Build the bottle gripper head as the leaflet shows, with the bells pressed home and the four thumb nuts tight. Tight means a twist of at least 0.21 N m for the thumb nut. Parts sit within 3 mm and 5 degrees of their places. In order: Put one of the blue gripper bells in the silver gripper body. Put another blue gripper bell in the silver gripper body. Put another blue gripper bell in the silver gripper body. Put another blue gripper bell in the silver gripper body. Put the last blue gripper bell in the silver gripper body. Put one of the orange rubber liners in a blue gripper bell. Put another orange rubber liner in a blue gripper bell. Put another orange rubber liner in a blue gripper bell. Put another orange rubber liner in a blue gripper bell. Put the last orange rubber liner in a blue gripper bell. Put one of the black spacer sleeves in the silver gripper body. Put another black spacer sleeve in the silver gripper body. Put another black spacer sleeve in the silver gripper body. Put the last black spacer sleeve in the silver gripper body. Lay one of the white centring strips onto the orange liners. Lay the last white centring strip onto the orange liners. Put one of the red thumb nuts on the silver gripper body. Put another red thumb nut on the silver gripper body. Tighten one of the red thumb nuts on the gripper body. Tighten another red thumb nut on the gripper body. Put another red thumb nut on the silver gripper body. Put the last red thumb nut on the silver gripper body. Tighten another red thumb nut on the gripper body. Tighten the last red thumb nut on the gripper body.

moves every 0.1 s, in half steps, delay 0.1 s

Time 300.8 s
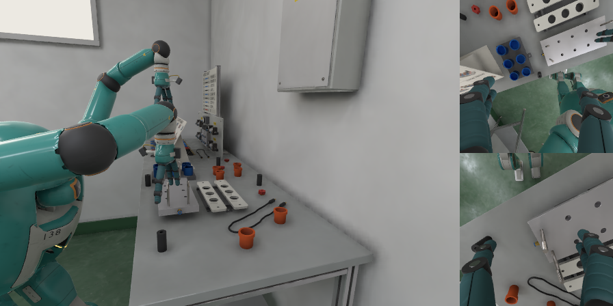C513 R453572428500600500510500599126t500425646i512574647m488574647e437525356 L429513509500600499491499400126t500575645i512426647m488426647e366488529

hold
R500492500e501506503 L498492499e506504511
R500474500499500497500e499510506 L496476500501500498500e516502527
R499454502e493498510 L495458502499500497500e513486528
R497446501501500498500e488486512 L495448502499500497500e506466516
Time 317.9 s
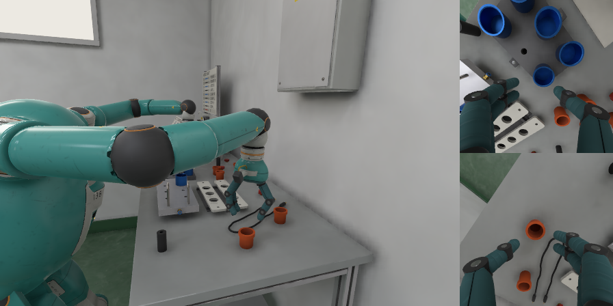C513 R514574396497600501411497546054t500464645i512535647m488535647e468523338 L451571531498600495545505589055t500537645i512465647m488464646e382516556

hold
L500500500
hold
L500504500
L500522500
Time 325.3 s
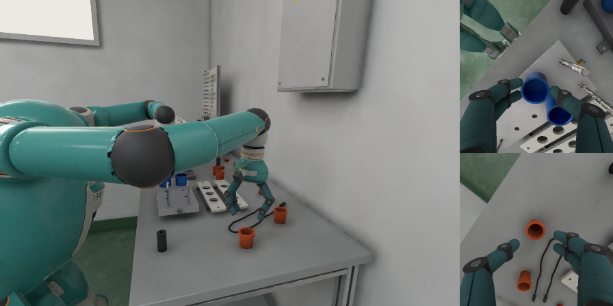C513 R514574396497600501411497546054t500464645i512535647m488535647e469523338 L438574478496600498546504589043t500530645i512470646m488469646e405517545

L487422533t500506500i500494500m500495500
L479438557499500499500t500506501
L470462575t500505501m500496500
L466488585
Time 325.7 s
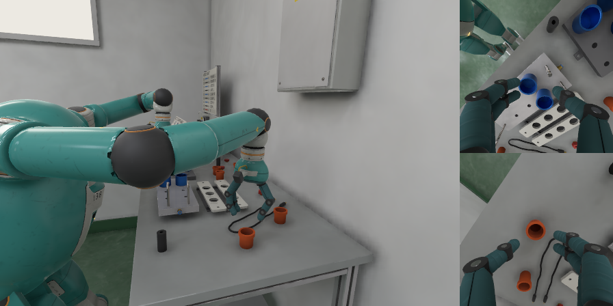C513 R514574396497600501411497546054t500464645i512535647m488535647e469523338 L433558489497600497546504589053t500536645i512465646m488465646e391508551

L464504589
L464524586m500499500
L466538582501500499500
L467546580
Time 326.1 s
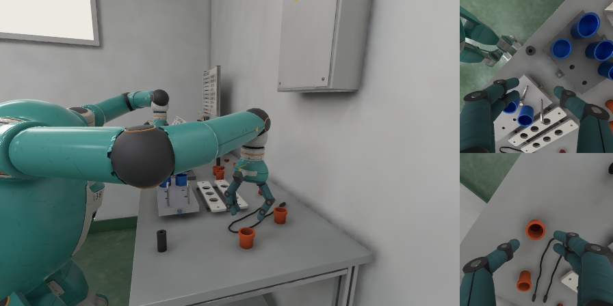C513 R514574396497600501411497546054t500464645i512535647m488535647e468523338 L426562506498600497546504589055t500537646i512465646m488465646e375508557

L467548578
L472542565
L480532550
L490518528
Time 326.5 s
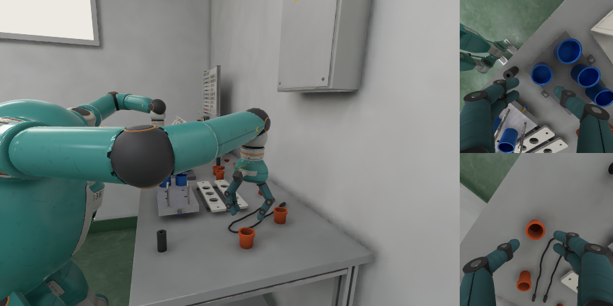C513 R514574396497600501411497546054t500464645i512535647m488535647e469523338 L419571521498600497546504589055t500537646i512465646m488464646e356508559

hold
hold
hold
hold
L500522500499500499500
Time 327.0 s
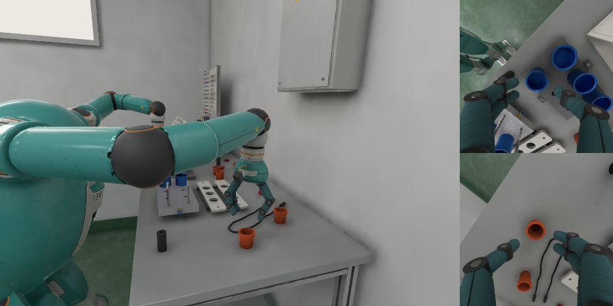C513 R514574396497600501411497546054t500464645i512535647m488535647e468523338 L418573523498600497546503589055t500537646i512465646m488464646e353508559

L501542499
L499542499
L499536499
L500532500
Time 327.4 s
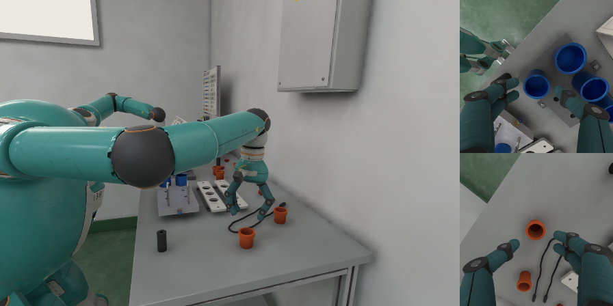C513 R514574396497600501411497546054t500464645i512535647m488535647e469523338 L418580523499600497546504589055t500537646i512465646m488464646e354509559

L500528500t500496500i500504500m500504500
L500518500t500488500i500511500m500512500
Lt500493499i500505500m500505500
Lt500498500
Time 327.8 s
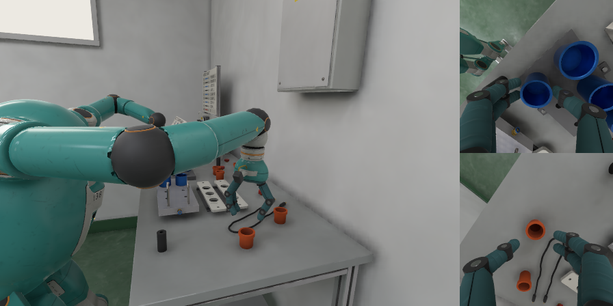C513 R514574396497600501411497546054t500464645i512535647m488535647e469523338 L418585523499600497546504589042t500530646i512471646m488471647e355511560

Lt500496499i500502500m500503500
Lt500484496i500511498m500512498
Lt500473490i500520494m500520494
Lt500470487i500523492m500523492
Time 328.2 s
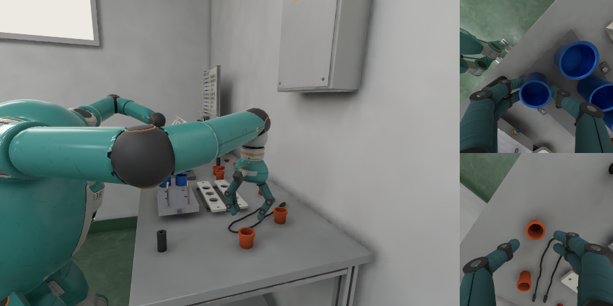C513 R514574396497600501411497546054t500464645i512535647m488535647e469523338 L418585523499600497546504589038t500527645i512472646m488472647e355511560

L500500500t500472488m500523492
L500494500t500471488i500524492m500524492
L501468499
L505438493
L517424477e519480494
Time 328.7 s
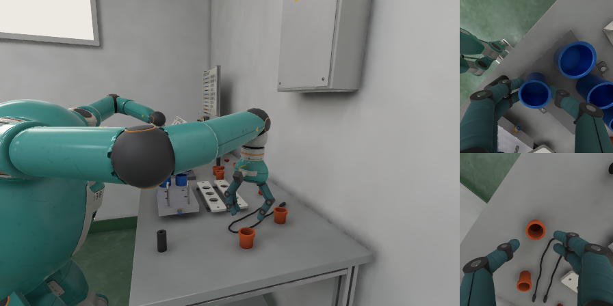C513 R514574396497600501411497546054t500464645i512535647m488535647e469523338 L418582523499600497546504589037t500526645i512473646m488473646e354511560

L529422458e545488497
L540426445
L546430437
L548436433
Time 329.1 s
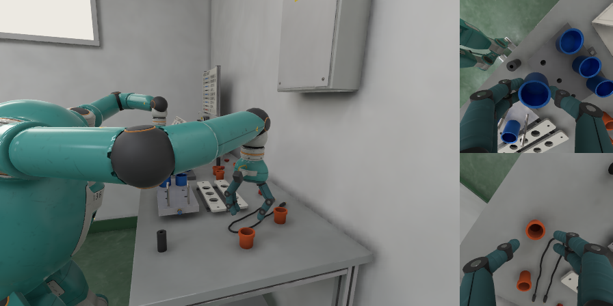C513 R514574396497600501411497546054t500464645i512535647m488535647e469523338 L424565515499600497546503589037t500526645i512473646m488473646e363508559

L546438432
L548448428
L552466424500498500500
L555494418e593494454
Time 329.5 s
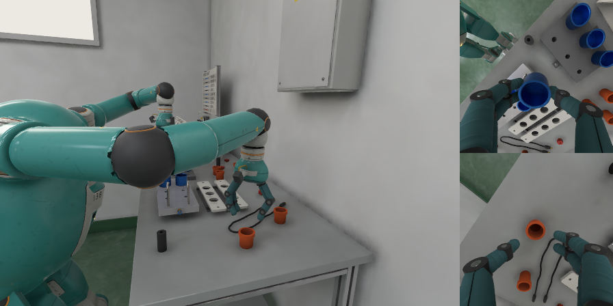C513 R514574396497600501411497546054t500464645i512535647m488535647e469523338 L436551498499600497546504589037t500526645i512473646m488473646e390507552

L555518418
L555528418
L554536419
L552546424
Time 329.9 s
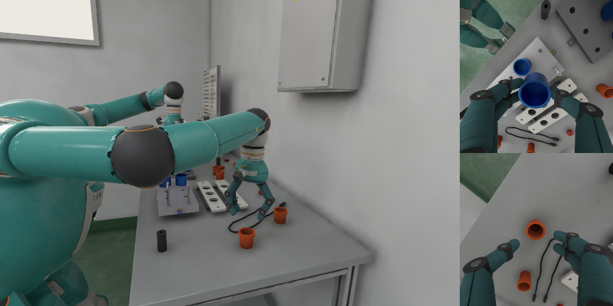C513 R514574396497600501411497546054t500464645i512535647m488535647e468523338 L447554482498600497545504589037t500526645i512473646m488473646e405508543

L545556433
L531562454
L517558477
L506536492
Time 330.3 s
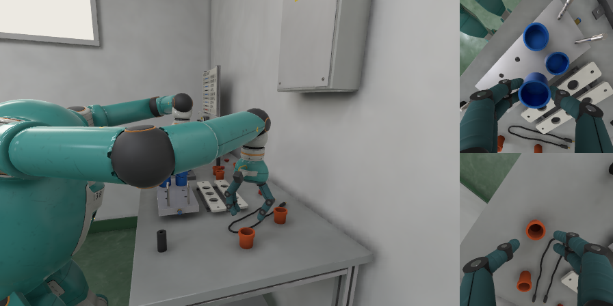C513 R514574396497600501411497546054t500464645i512535647m488535647e468523338 L457566468498600497545504589037t500526645i512473646m488473646e418514532

hold
hold
hold
L500512500
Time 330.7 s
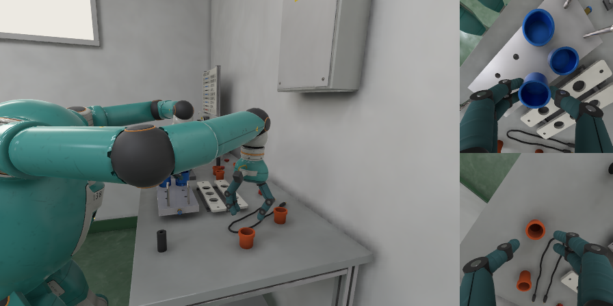C513 R514574396497600501411497546054t500464645i512535647m488535647e468523338 L458570467498600497545504589037t500526645i512473646m488473646e419516532

L500522500
L500522500
L500516500
L499514499
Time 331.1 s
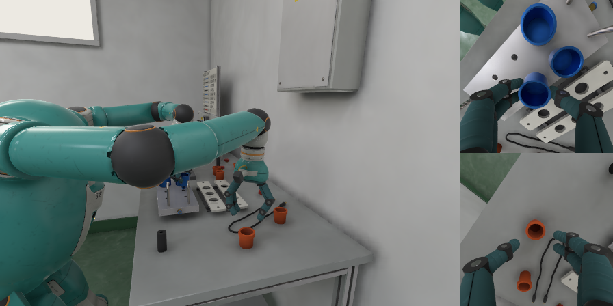C513 R514574396497600501411497546054t500464645i512535647m488535647e468523338 L458574467498600497545504589037t500526645i512473646m488473646e419518532

L499512499
L500508500
L500506500500502500500
hold
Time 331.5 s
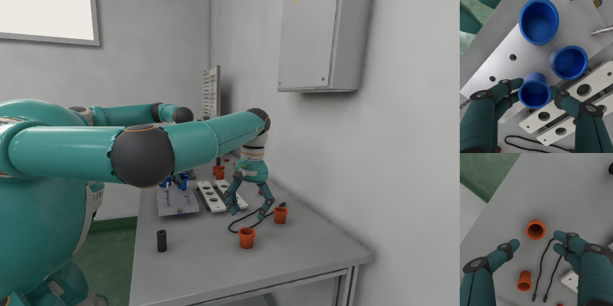C513 R514574396497600501411497546054t500464645i512535647m488535647e468523338 L458576467499600497545504589037t500526645i512473646m488473646e419519532

L500504500500500500500
hold
L499514501
L499526501
L500532500
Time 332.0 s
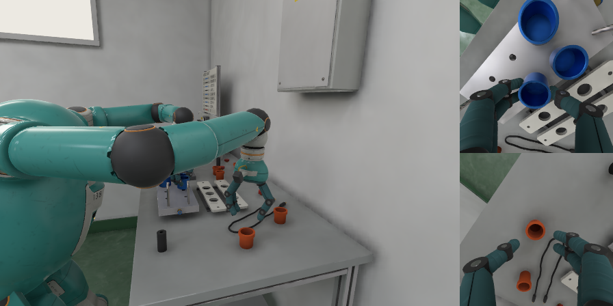C513 R514574396497600501411497546054t500464645i512535647m488535647e468523338 L458577467499600497546503589037t500526645i512473646m488473646e419520532

L499532501
L499530501
Li500522493m500523493
L500516500
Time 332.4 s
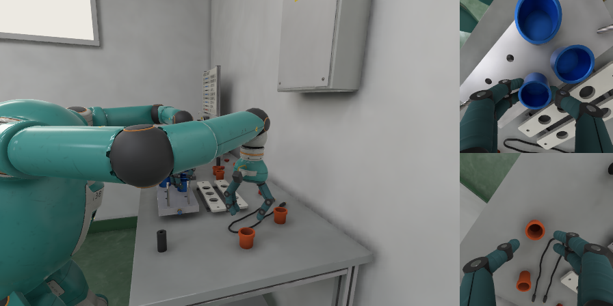C513 R514574396497600501411497546054t500464645i512535647m488535647e468523338 L458579467500600496546503589037t500526644i512473645m488473646e419521532

L500508500
L500500500
L500494500
L500494500
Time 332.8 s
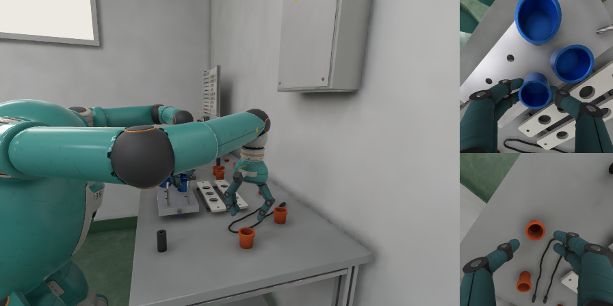C513 R514575396497600501411497546054t500464645i512535647m488535647e469524338 L458579467499600496546504589037t500527645i512473645m488473646e419521532

hold
hold
hold
L500500500
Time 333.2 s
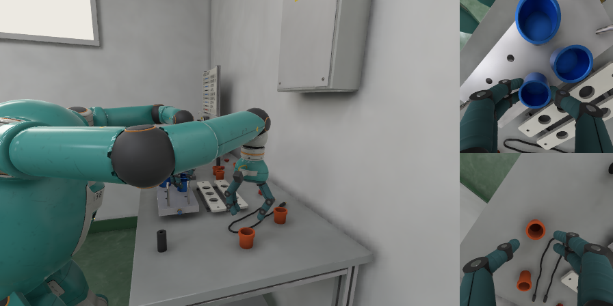C513 R514574396497600501411497546054t500464645i512535647m488535647e468523338 L458579467499600497546504589037t500526645i512473646m488473646e419521532

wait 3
L500496500t500475491i500520495m500520494
Lt500489497i500509498m500509498
Lt500501500i500499500m500499500
L500490500t500502500i500498500m500498500
